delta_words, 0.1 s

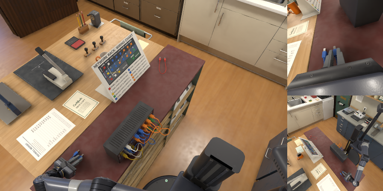R -356 1101 345, 47 54 70, 83 0 -55, 13. Base. Camera 2005, 0 82 58, 100 0 0

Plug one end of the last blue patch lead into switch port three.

R up 12 tipaway 0 close 13 B500500500
